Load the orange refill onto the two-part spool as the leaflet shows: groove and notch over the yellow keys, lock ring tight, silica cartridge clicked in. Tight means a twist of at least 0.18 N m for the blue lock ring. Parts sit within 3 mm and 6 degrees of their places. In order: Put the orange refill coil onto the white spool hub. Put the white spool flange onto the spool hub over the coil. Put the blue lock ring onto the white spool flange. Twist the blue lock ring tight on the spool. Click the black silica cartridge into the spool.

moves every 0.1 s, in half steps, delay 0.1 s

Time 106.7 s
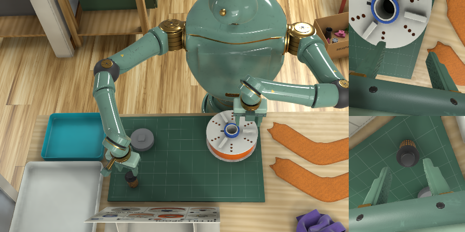C556 R422858429500600500407500537050e409801501 L534841461500600501600501497064e606798461

R499498502500500500492 L536468477501464498500
R500502500 L538470475501462498500
R500506500 L538472475500462500500
R499514502 L536476475500464500500
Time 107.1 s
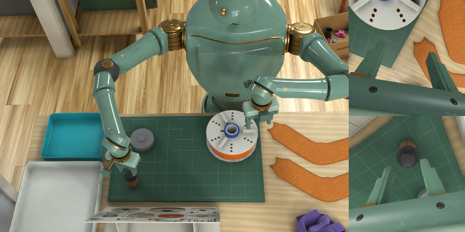C556 R422859429500600500407500537042e409801501 L541835457500600501598500521064e611793463

R499518502 L539478473501464498500
R499524502 L542480472501462498500
R498528499 L546484472500462500500
R498530499 L545488474498464499500
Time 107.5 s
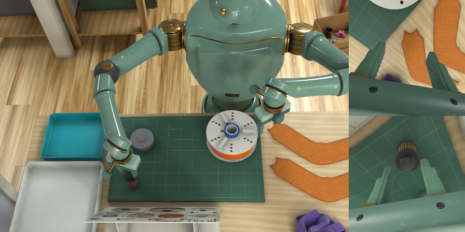C556 R422864429500600500407500537042e409803501 L550830451500600501588500548064e618788467

R500528500 L544488477498464499500
R500522500 L536490481500468500500
R502518501 L529492483500474500500
R500514500 L522496486501482498500
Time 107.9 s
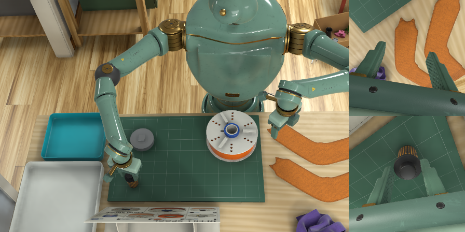C556 R422870429500600500407500537042e409806500 L559828445499600501572500570064e625787472

R499508502 L515496493501490498500
R499504502
L502500501498498499500
hold
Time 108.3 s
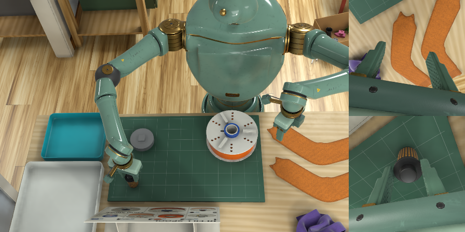C556 R422871429500600500407500537042e409807500 L561828444500600501568500573064e626786473

L499500502500500500500
R501502503500500500494
R501504504
R500504506 L500498500
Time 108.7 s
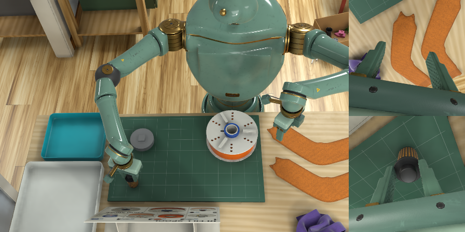C556 R422871429500600500407500537036e409807500 L561828444500600501568500573064e626786473

R500506506
R500506506
hold
R501506504502500501496
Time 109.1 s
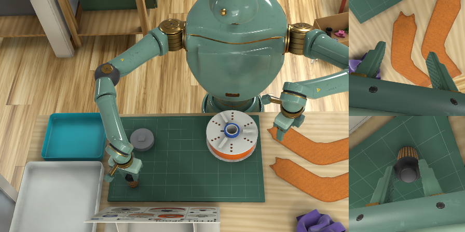C556 R422871429500600499407500537036e408807501 L561828444500600501568500573064e626786473

hold
hold
hold
hold
R499506502500500500468
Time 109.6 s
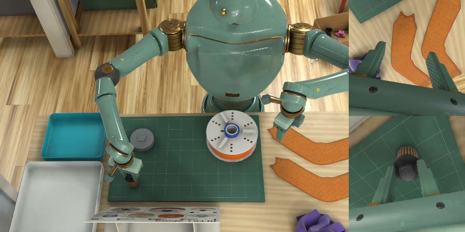C556 R422871430499600500407499537032e408807501 L561828444500600501568500573064e626786473

hold
R499506502
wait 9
R497490501
R497472501
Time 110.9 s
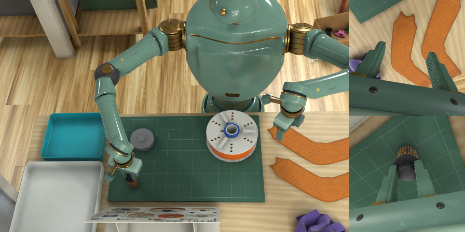C556 R422871430499600500407500537024e408806501 L561828444500600501568500573064e626786473

R500446500
R508428503
R536418513500498500500
R564420523500496500500
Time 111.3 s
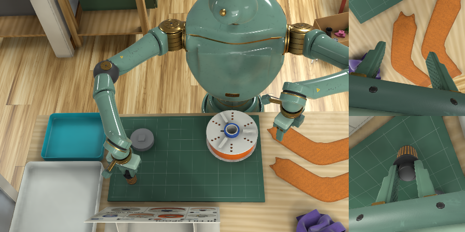C556 R422861430499600500407500537024e408802502 L561828444500600501568500573064e626786473

R582438531502494501500
R589462537503494499500
R590482538501496498500
R590490540501496498500
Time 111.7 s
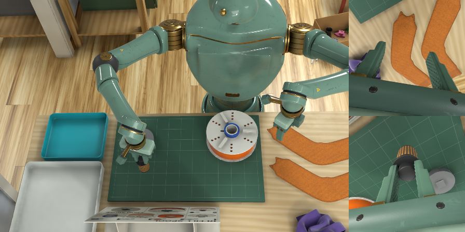C556 R440847437499600500406499533024e410793503 L561828444500600501568500573064e626786473

R591492543500494500500
R594490548
R596488546501496498500
R597488545503494499500
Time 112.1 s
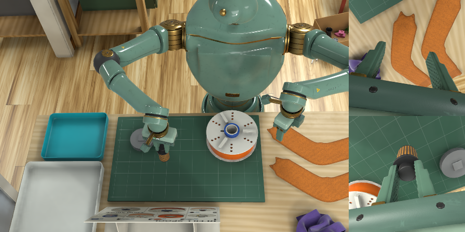C556 R457846444499600499405499531024e412790502 L561828444500600501568500573064e626786473

R599488543503494499500
R599490543501496498500
R600496546501496498500
R598502547501494498500
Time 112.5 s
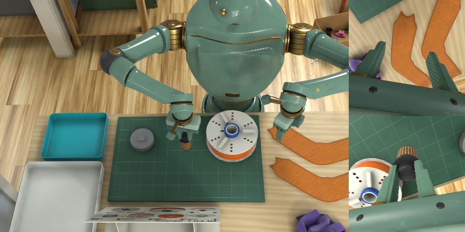C556 R481844455499600500404499527024e423782496 L561828444500600501568500573064e626786473

R597504545
R598504541500496500500
R604502543500494500500
R603500545
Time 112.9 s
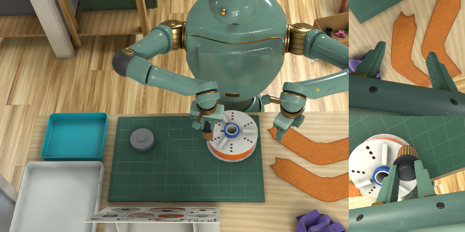C556 R499844463499600500403499524024e433779491 L561828444500600501568500573064e626786473

R587504537501496498500
R565508525
R541512516
R521514512
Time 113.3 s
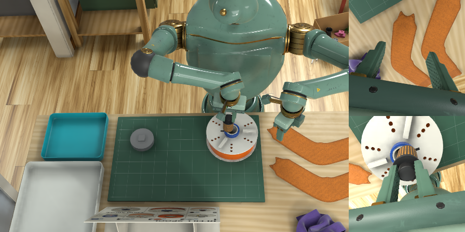C556 R517846470499600500402499521024e448775486 L561828444500600501568500573064e626786473

R510510508
hold
hold
hold
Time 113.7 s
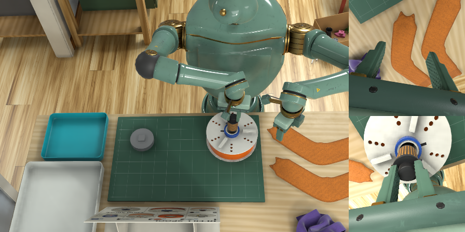C556 R520848472499600500402499521024e451776485 L561828444500600501568500573064e626786473

R497500501
R496504501499500497500
R496506501
R496508501
hold
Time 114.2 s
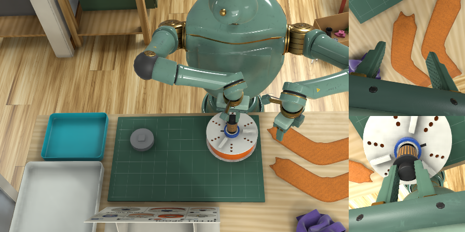C556 R519849472500600500402500521024e449777485 L561828444500600501568500573064e626786473

R499502502
R499500502
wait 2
R499500502
R499502502
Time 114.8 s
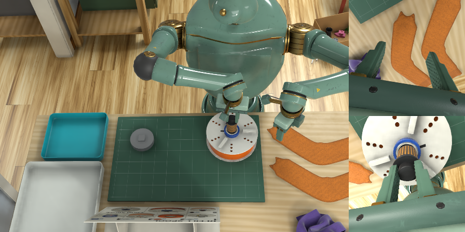C556 R519850472500600500402500521024e449777485 L561828444500600501568500573064e626786473

R499504502
R499504504
R499504504
R499506502
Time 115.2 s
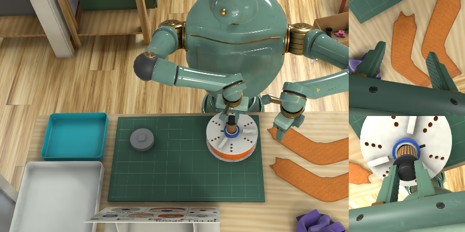C556 R519851472500600500402500521024e449778485 L561828444500600501568500573064e626786473

R500506500
R499508502
hold
hold
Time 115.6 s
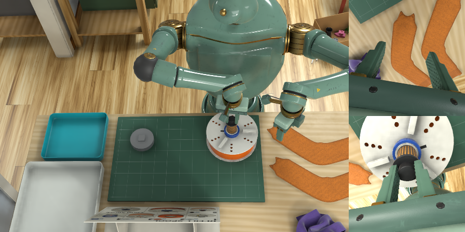C556 R519852472501600499402501521024e449779484 L561828444500600501568500573064e626786473

hold
R499502502
R499506502
R499510502501500503500
R499512502
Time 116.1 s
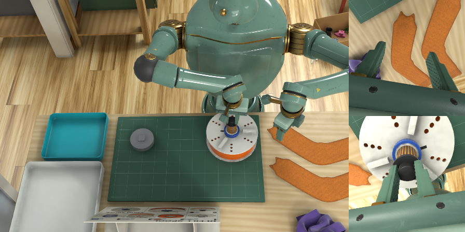C556 R519853472501600499402501521024e449779484 L561828444500600501568500573064e626786473

R497518501
R497522503
R497522503
R499520504
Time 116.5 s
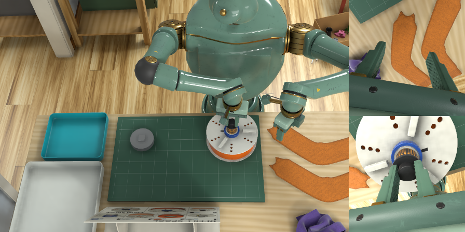C556 R519857472501600499402501521024e449781483 L561828444500600501568500573064e626786473

R499520504
R499520502
R497518503
R497514503
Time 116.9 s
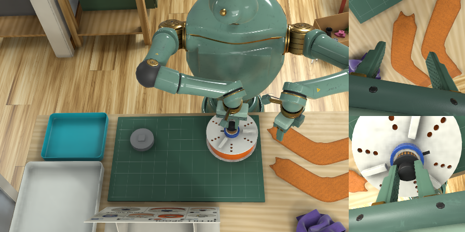C556 R519862472500600499402501521024e450784481 L561828444500600501568500573064e626786473

R497512503
R497512503
hold
hold
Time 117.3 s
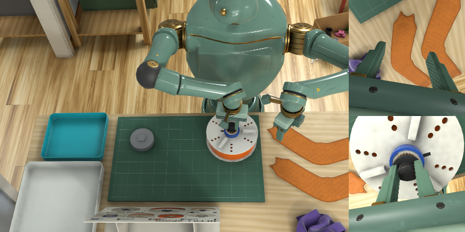C556 R519863472501600499402501521024e450785481 L561828444500600501568500573064e626786473

hold
R497506501
R497510501
R497512503
R497512503
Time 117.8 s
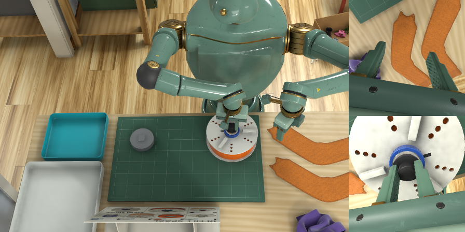C556 R519864472500600500402501521024e450785481 L561828444500600501568500573064e626786473

R497512503
R497512503
R497512503
R497512501
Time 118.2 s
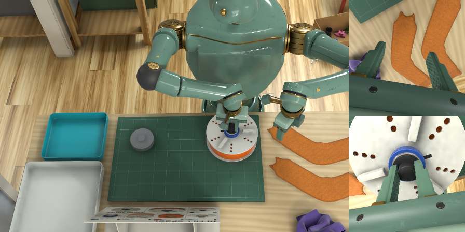C556 R519865472501600499402501521024e450786481 L561828444500600501568500573064e626786473

R497512501
R497510501
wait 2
R497512501
R497514501
R497516501
R497518503
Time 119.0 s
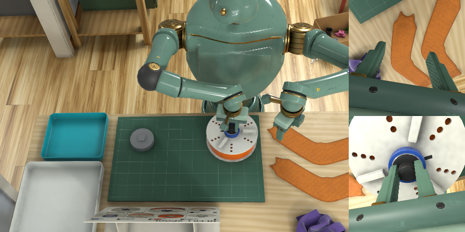C556 R519866472500600500402500521024e451787480 L561828444500600501568500573064e626786473

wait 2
R497514503
R497508501500500500500
R497504501
R497502501
R497500503
R497498503
hold
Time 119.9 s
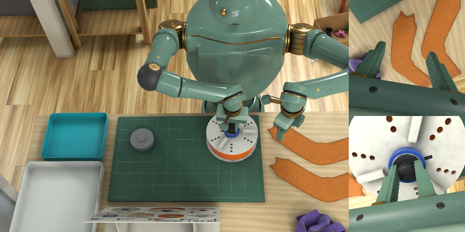C556 R519866472500600499402501521024e451787480 L561828444500600501568500573064e626786473

R497496501
hold
hold
R497496501499500502509
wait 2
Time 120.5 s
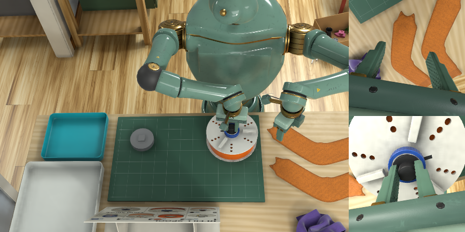C556 R519866472500600499402500521025e450787480 L561828444500600501568500573064e626786473

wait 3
R499494502
R499492502
R499490504
hold
R499490502500500500509
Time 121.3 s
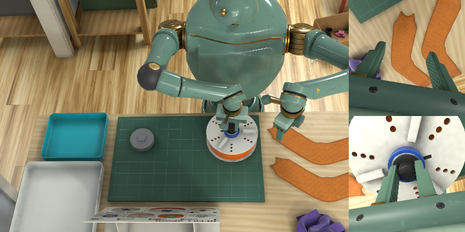C556 R519866472500600499402500521025e451786481 L561828444500600501568500573064e626786473

R499490502
hold
hold
hold
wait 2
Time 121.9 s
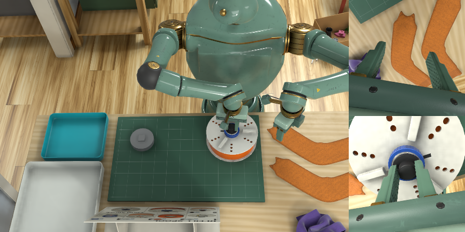C556 R519865472500600499402500521026e451785481 L561828444500600501568500573064e626786473

R499496502500500500490
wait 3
R499494502
hold
R500490500
R500488500
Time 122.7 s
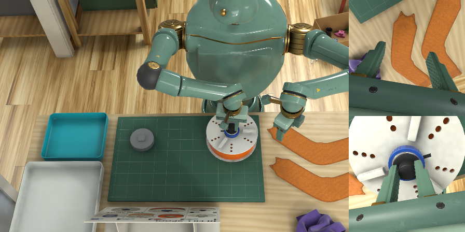C556 R519865472500600499402500521025e451785481 L561828444500600501568500573064e626786473

R498486499
R498484499
R500484500
R500486500
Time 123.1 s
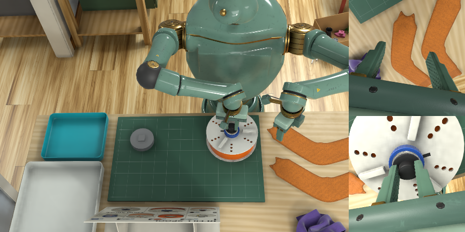C556 R519863472500600500402500521025e450785481 L561828444500600501568500573064e626786473

hold
hold
hold
R499492502
R499488502
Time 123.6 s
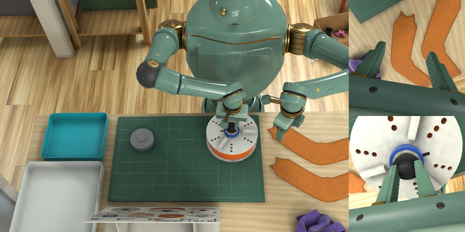C556 R519862472500600500402500521025e450784482 L561828444500600501568500573064e626786473

R499480502
R501476503
R501476503
R499476502
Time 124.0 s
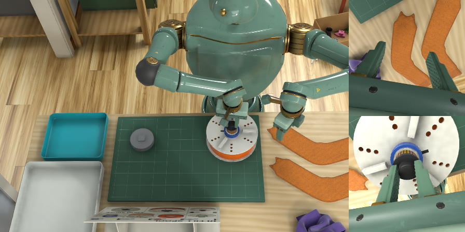C556 R519858472500600499402500521025e450782482 L561828444500600501568500573064e626786473

R498476499
R499476502
R501476503
R501476503
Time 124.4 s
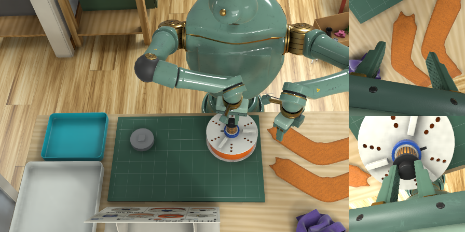C556 R519853472500600499402500521025e450778484 L561828444500600501568500573064e626786473

R500480500
R500484500
R500488500
R500492500
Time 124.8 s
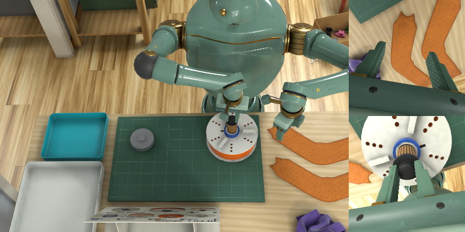C556 R519850472500600499402500521025e449776485 L561828444500600501568500573064e626786473

hold
hold
R499498502
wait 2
R501500503
R499500504
R499502504
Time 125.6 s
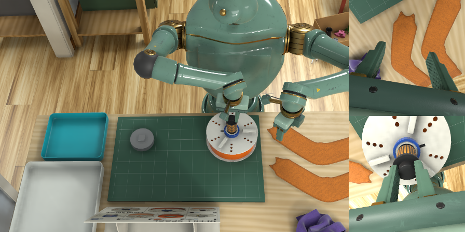C556 R519849472500600499402500521025e449776486 L561828444500600501568500573064e626786473

R499504502
R502506501
R502508501
R499508502
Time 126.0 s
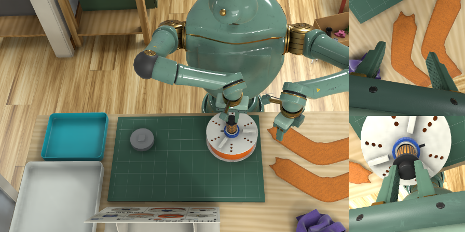C556 R519850473500600499402500521025e449776485 L561828444500600501568500573064e626786473

R499508502
R499504502
hold
hold
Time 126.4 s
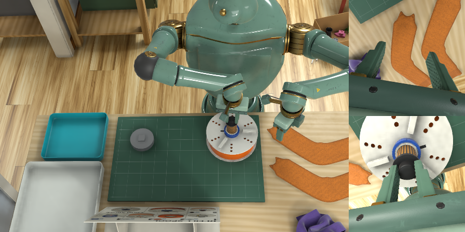C556 R519852472500600499402500521025e450777485 L561828444500600501568500573064e626786473

R500504500
R500508500
R502514501
R501518503
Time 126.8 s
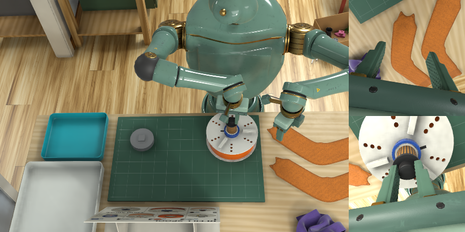C556 R519853472500600499402500521025e450778484 L561828444500600501568500573064e626786473

R499520502
R498520499
R498518499
R499514502
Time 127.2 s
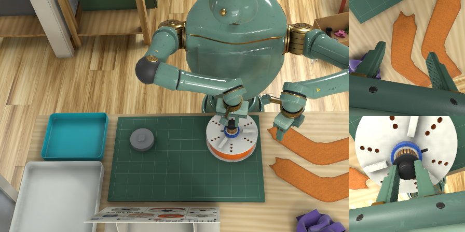C556 R519858472500600499402500521025e450781483 L561828444500600501568500573064e626786473

R499508502
hold
hold
R502506501
R501512503
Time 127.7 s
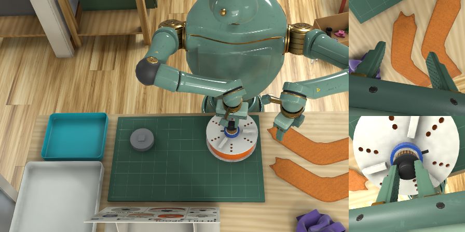C556 R519859472500600499402500521025e450782482 L561828444500600501568500573064e626786473

R501514503e498516493
R499514502
hold
hold
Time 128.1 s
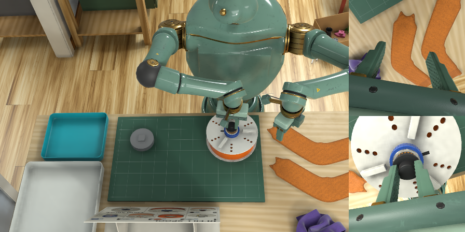C556 R519862472500600499402500521025e450784482 L561828444500600501568500573064e626786473

hold
R499510502
R500514500
R500514500
R498512499
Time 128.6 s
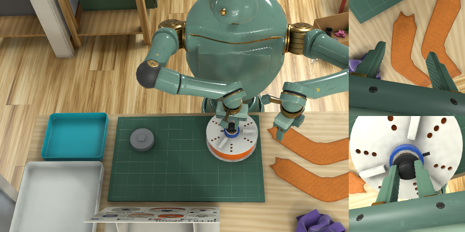C556 R519863472500600499402500521025e450785481 L561828444500600501568500573064e626786473

hold
hold
hold
R498508499
R497510501
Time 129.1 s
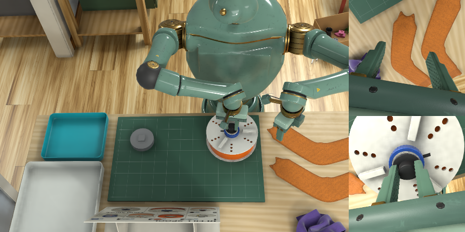C556 R519864472500600499402500521025e450785481 L561828444500600501568500573064e626786473

hold
hold
hold
R498508499
hold
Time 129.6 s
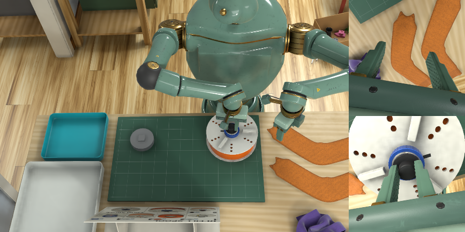C556 R519864472500600499402500521025e450786481 L561828444500600501568500573064e626786473

R498508499
hold
hold
hold
